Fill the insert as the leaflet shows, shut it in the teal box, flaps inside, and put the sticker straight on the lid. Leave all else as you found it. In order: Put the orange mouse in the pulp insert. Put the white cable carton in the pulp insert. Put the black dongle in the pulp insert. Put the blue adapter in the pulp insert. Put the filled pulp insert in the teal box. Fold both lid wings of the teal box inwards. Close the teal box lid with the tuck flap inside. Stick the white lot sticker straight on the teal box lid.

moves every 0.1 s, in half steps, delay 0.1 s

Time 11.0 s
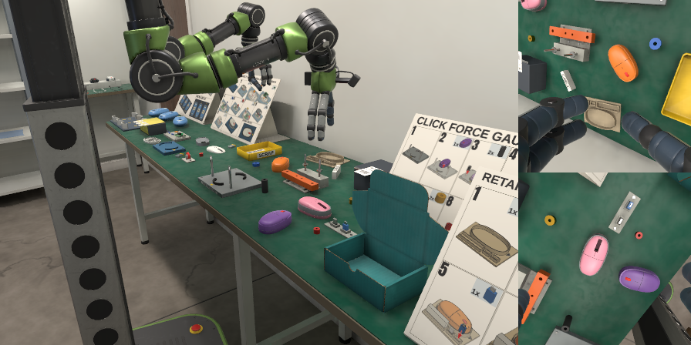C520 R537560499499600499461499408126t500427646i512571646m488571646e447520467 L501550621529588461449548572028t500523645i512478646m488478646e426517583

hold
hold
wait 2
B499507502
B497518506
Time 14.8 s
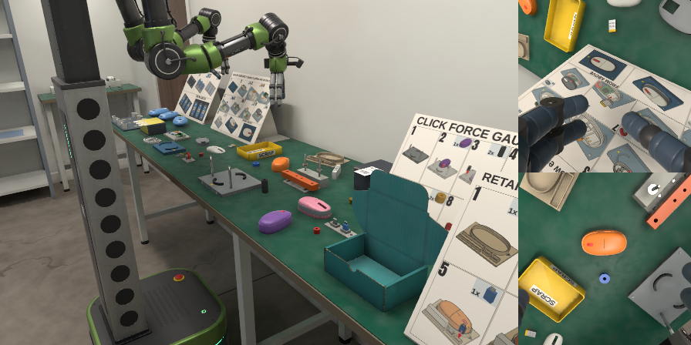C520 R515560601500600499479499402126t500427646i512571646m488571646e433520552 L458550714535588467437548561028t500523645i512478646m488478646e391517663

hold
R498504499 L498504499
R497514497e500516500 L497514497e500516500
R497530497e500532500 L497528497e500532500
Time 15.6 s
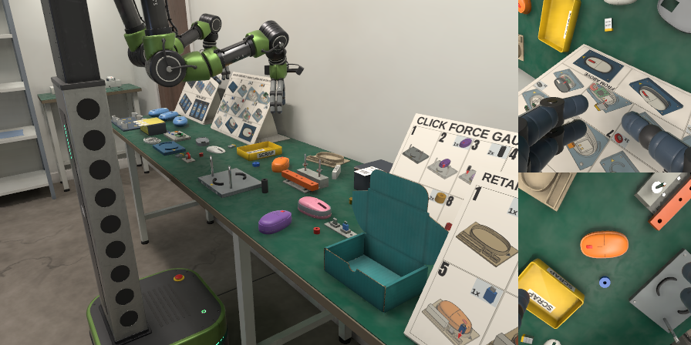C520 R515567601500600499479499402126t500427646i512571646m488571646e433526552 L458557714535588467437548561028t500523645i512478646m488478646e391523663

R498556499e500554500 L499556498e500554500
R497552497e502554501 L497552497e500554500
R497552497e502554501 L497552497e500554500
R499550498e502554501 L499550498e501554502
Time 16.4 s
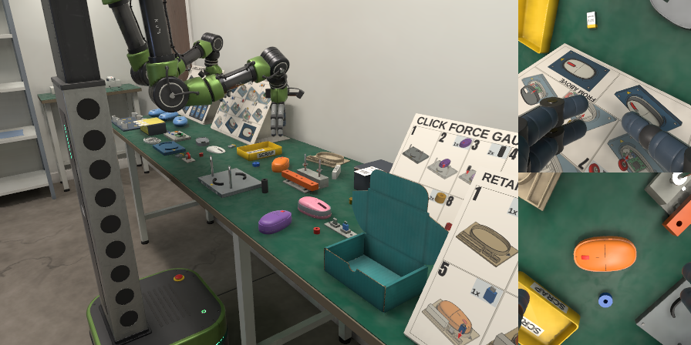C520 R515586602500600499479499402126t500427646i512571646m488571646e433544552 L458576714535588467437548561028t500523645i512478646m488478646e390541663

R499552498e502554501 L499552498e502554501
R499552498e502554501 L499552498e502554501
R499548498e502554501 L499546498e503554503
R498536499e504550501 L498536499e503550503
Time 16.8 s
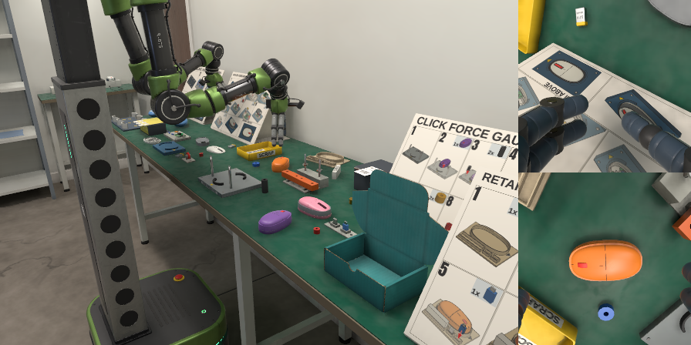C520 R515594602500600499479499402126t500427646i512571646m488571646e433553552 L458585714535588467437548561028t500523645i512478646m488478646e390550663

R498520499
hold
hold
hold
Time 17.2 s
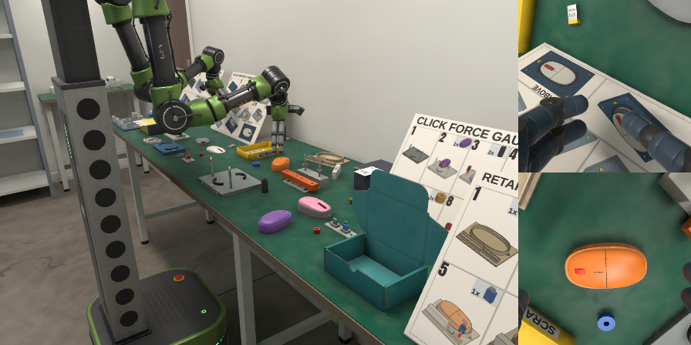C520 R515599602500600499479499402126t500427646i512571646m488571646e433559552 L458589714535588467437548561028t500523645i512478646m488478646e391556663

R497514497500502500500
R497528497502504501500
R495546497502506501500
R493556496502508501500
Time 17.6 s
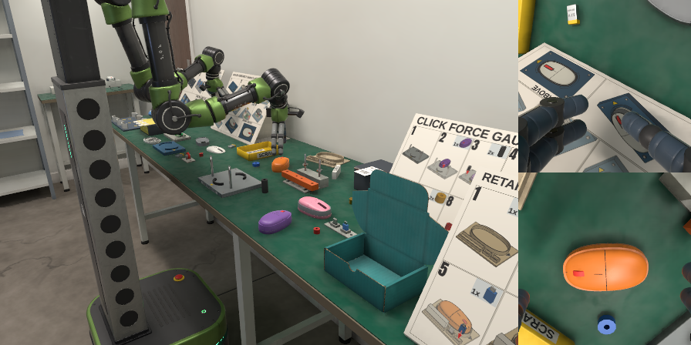C520 R515602601499600499478499402126t500427646i512571646m488571646e432559552 L458589714535588467437548561028t500523645i512478646m488478646e391556663

R495560497
R495558497502504499500
R497548497
R498538499
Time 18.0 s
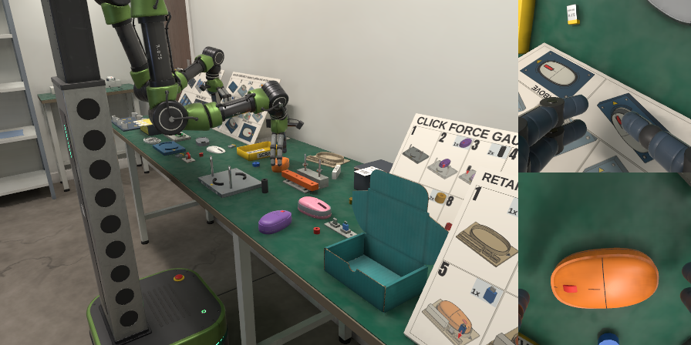C520 R514611601499600500475500403126t500427646i512571646m488571646e430559551 L458589714535588467437548561028t500523645i512478646m488478646e391556663

R500522500
R498512499500500500500
hold
hold
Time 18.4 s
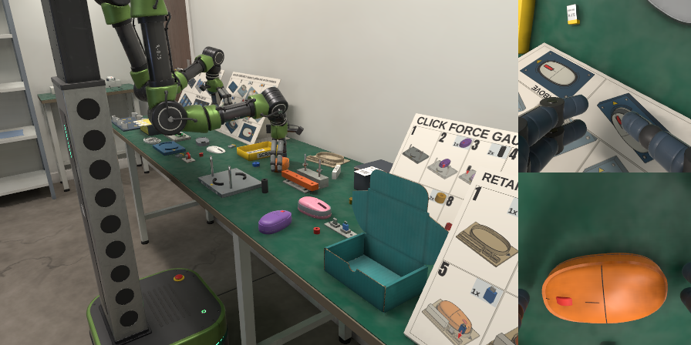C520 R514615601500600500475500403126t500427646i512571646m488571646e430559551 L458589714535588467437548561028t500523645i512478646m488478646e391556663

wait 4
R499498502
hold
hold
hold
Rt500504500i500495500m500495500
R499500498t500512500i500488500m500488500
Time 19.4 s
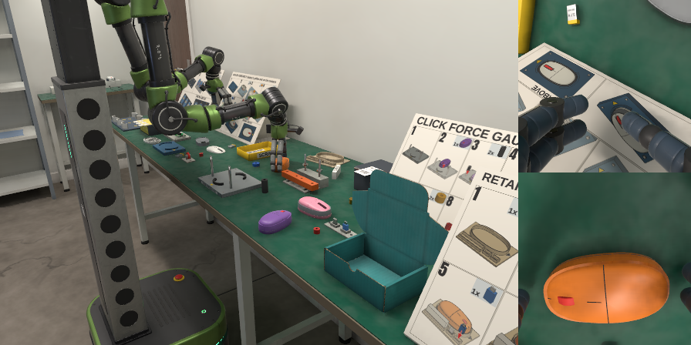C520 R514615602499600500474500403126t500427646i512571646m488571646e430559551 L458589714535588467437548561028t500523645i512478646m488478646e391556663

Rt500512500i500488500m500488500
Rt500511500i500488500m500488500
Rt500511500i500490500m500490500
Rt500503500i500497500m500497500
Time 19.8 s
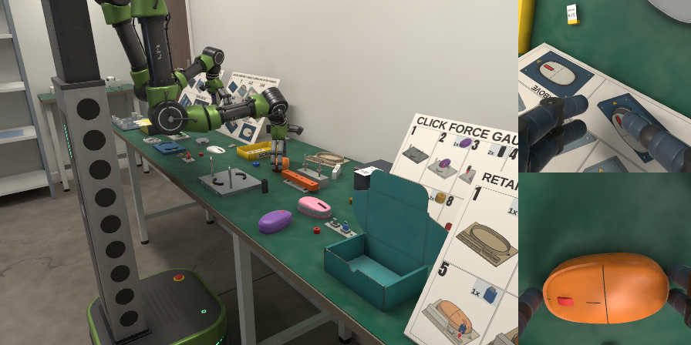C520 R514615601500600500474500403101t500440646i512558647m488558647e430559551 L458589714535588467437548561028t500523645i512478646m488478646e391556663

Rt500506501i500495501m500495501
R498498499t500512501i500491501m500491501
Rt500513501i500490501m500490501
Rt500515501i500488501m500488501
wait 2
R499496498
R499482498
R501464498502500501500
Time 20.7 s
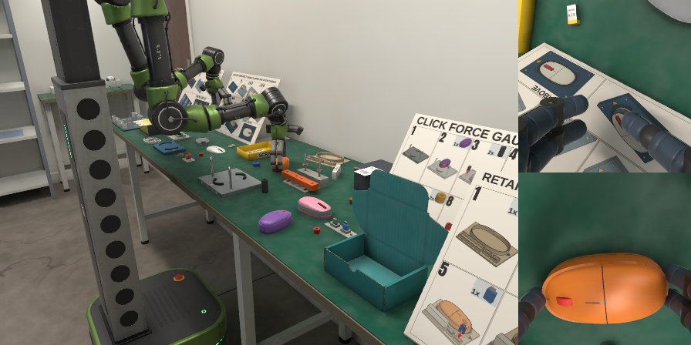C520 R514615601499600500475500403095t500443646i512555647m488555647e430559551 L458589714535588467437548561028t500523645i512478646m488478646e391556663

R506444500510504501500
R517434498522508502500
R533442501543518501500
R547456504560526499500
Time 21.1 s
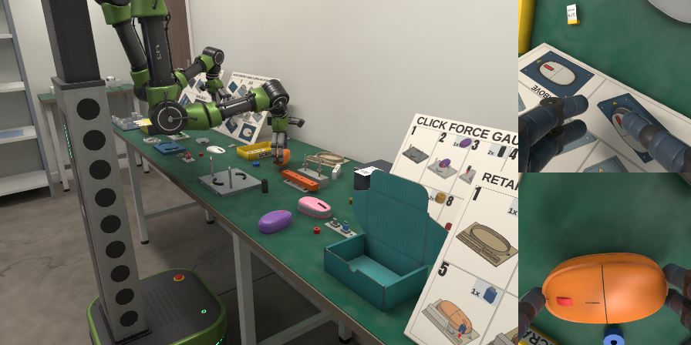C520 R516607602499600508472507404095t500443646i512555647m488555647e430559551 L458589714535588467437548561028t500523645i512478646m488478646e391556663

R555468512569536491500
R559474520567546483500
R558482524557556474500
R555492527546564469500
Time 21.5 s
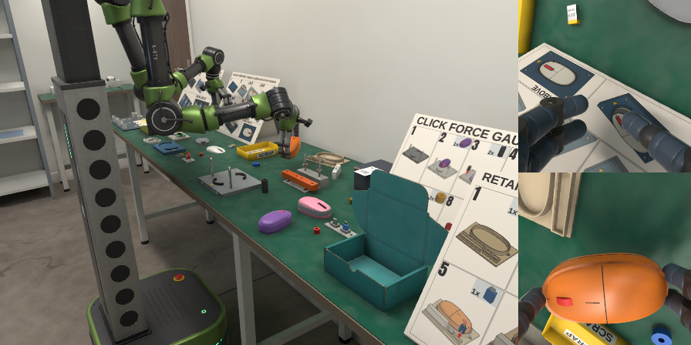C520 R525601605510590542455542421095t500443646i512555647m488555647e428559551 L458589714535588467437548561028t500523645i512478646m488478646e391556663

R553500527532572465500
R548506521520574464500
R540508513509568467500
R533502509504558470500
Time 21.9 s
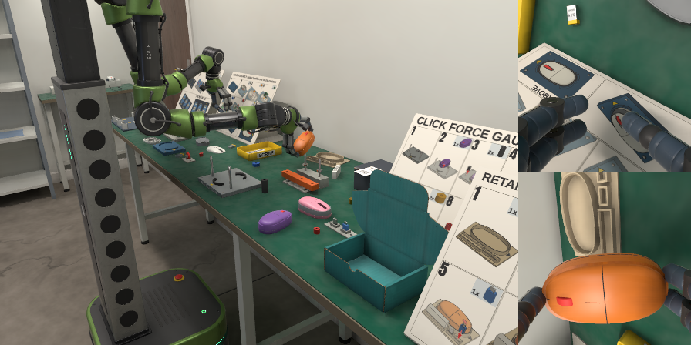C520 R536601610544577547440564451095t500443646i512555647m488555647e420558548 L458589714535588467437548561028t500523645i512478646m488478646e391556663

R529498508498552475500
R533492509498554477500
R540482513498564475500
R549474519502574476500
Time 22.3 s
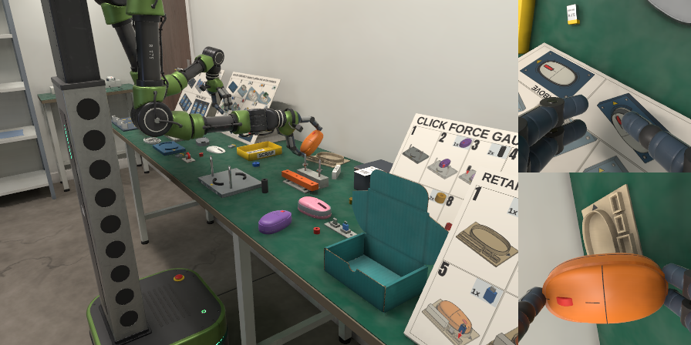C520 R541601610564569532438572468095t500443646i512555647m488555647e420558546 L458589714535588467437548561028t500523645i512478646m488478646e391556663

R549472525505582483500
R549476527510584494500
R544484530512584509500
R540494527517580523500
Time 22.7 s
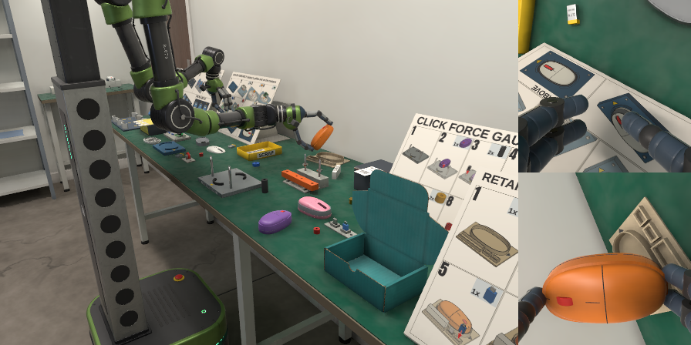C520 R550597613579562502439579497095t500443646i512555647m488555647e433559554 L458589714535588467437548561028t500523645i512478646m488478646e391556663

R536502526519576536500
R532510521524570548500
R529516516527562555500
R525520509532554560500
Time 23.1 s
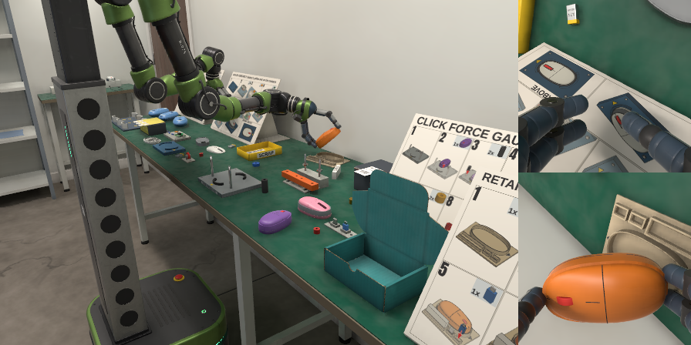C520 R557598617559577477432563538095t500443646i512555647m488555647e451554573 L458590714535588467437548561028t500523645i512478646m488478646e391556663

R522522502536548566500
R519520499539540564500
R516516494540534558500
R512512493539526548500
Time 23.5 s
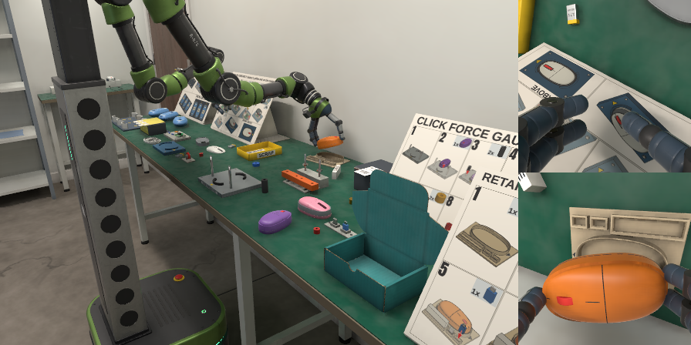C520 R560603618522596483430528566095t500443646i512555647m488555647e467546583 L458590714535588467437548561028t500523645i512478646m488478646e391556663

R508508492531518537500
R504504493522512525500
hold
hold
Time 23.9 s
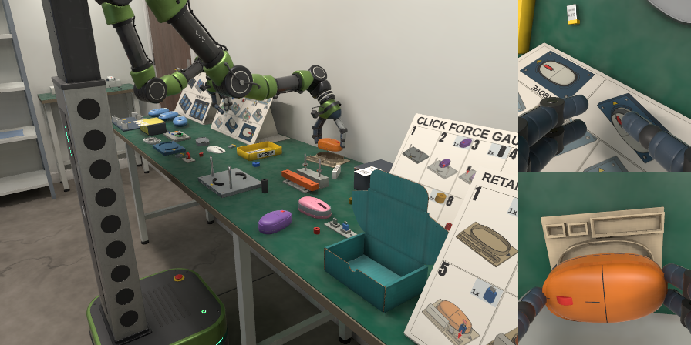C520 R561604617501600499435502576095t500443646i512555647m488555647e477541583 L458589714535588467437548561028t500523645i512478646m488478646e391556663

hold
hold
R499514498
R499530498500498500500
R497540495
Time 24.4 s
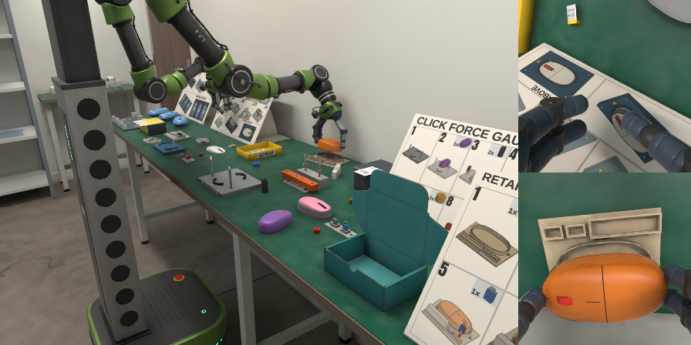C520 R561605617500600500435500576095t500443646i512555647m488555647e478540583 L458590714535588467437548561028t500523645i512478646m488478646e391556663

R499542498
R499536498
R499528498
R497518497
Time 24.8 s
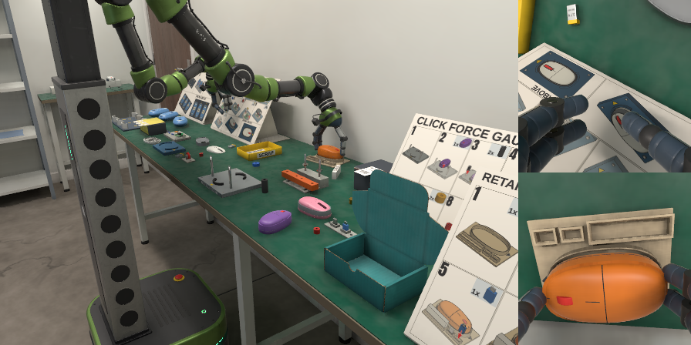C520 R561612617500600500435500576095t500443646i512555647m488555647e479539583 L458590714535588467437548561028t500523645i512478646m488478646e391556663

hold
hold
hold
Rt500511501i500491501m500491501
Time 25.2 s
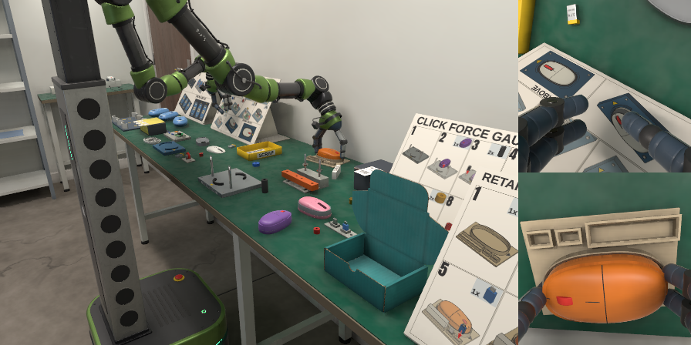C520 R561614617500600500435500576096t500442645i512556647m488556647e479539583 L458590714535588467437548561028t500523645i512478646m488478646e391556663

R498500499t500504500i500497500m500497500
Rt500499500i500501500m500501500
Rt500498500i500502500m500502500
Rt500497500i500503500m500503500
Rt500496500i500504500m500504500
Rt500490500i500510500m500510500
Rt500492500i500509500m500509500
hold
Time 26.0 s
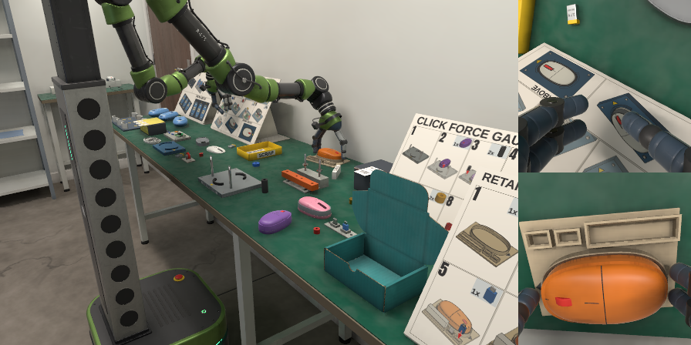C520 R561614617500600500435500576113t500434645i512564647m488564647e479539584 L458590714535588467437548561028t500523645i512478646m488478646e391556663

hold
Ri500501500m500501500
hold
R499496498
R499482498
R499466496
R497446487500496500500
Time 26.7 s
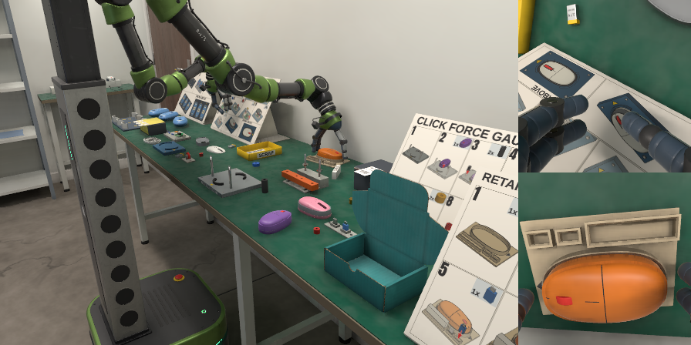C520 R561614617500600500435500576120t500431645i512568647m488568647e479539583 L458590714535588467437548561028t500523645i512478646m488478646e391556663

R496434470500490500500
R490440437500476500500
R486456403500464500500
R482472381500454500500
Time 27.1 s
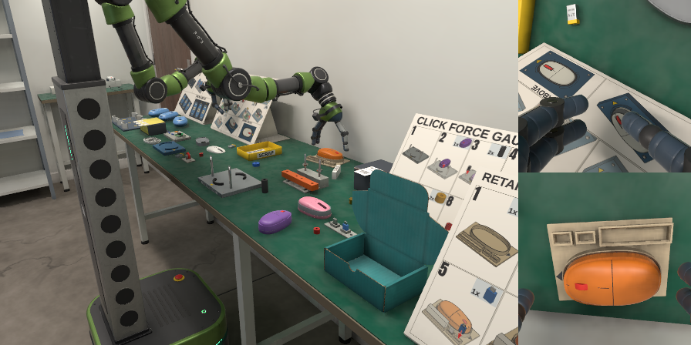C520 R561605613500600500431500572120t500431645i512568647m488568647e475543579 L458590714535588467437548561028t500523645i512478646m488478646e391556663

R482478373500452500500
R482482381500454500500
R484484398501460498500
R488488422501470498500
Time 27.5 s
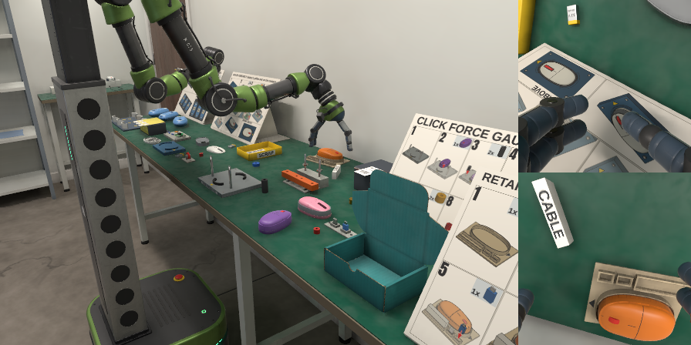C520 R558600594500600501414499552120t500431645i512568647m488568647e464552567 L458589714535588467437548561028t500523645i512478646m488478646e391556663

R490490444501478498500
R492494467
R496496484498494499500
hold
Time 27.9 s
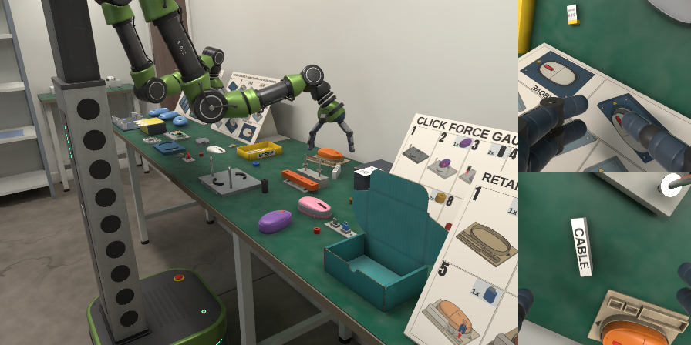C520 R556599583501600501408500539120t500431645i512568647m488568647e458554561 L458589714535588467437548561028t500523645i512478646m488478646e391556663

R499498498
hold
hold
R505508495t500509500i500492500m500492500
R515520491t500512500i500488500m500488500
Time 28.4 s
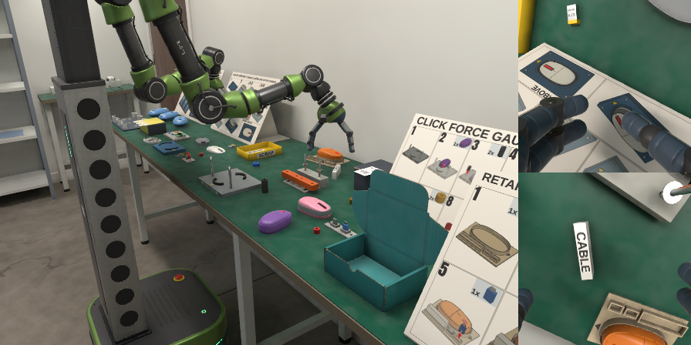C520 R556599582500600500407500538120t500431645i512568647m488568647e458554561 L458589714535588467437548561028t500523645i512478646m488478646e391556663

R522534489t500512500i500489500m500489500
R526544488t500512500i500489500m500489500
R522546489t500512500i500488500m500488500
R515544491t500512500i500488500m500488500
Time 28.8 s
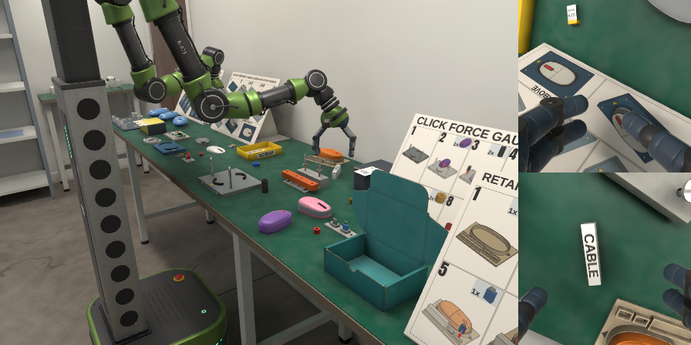C520 R558603581500600500407500538096t500443646i512557647m488557647e460554561 L458589714535588467437548561028t500523645i512478646m488478646e391556663

R508542494t500512500i500488500m500488500
R503540497t500512500i500488500m500488500
R501536498t500512500i500488500m500488500
R500530500t500512500i500488500m500488500
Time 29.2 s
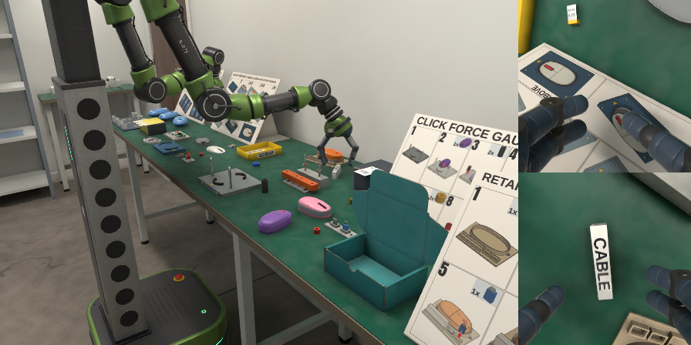C520 R561611580500600500407500538063t500460646i512540647m488540647e462553561 L458589714535588467437548561028t500523645i512478646m488478646e391556663

R498518499t500502500i500499500m500499500
Rt500506499i500495499m500495499
R498502499t500501500i500499500m500499500
Rt500506499i500495499m500495499
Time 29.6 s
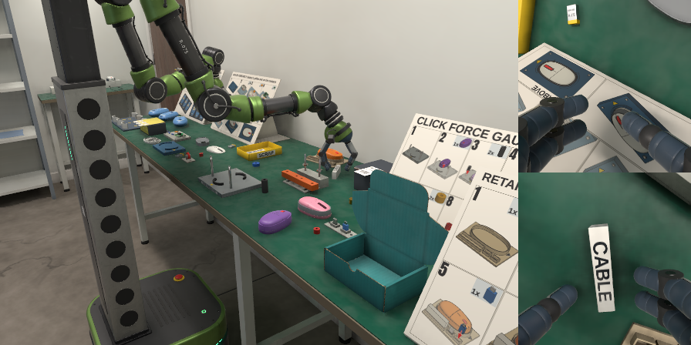C520 R561615580500600500407500538047t500469646i512532647m488532647e462553561 L458589714535588467437548561028t500523645i512478646m488478646e391556663

Rt500501500i500497500m500497500
Rt500503500
Rt500502500i500498500m500498500
Rt500504500i500496500m500496500
Rt500504500i500496500m500496500
Rt500504500i500496500m500496500
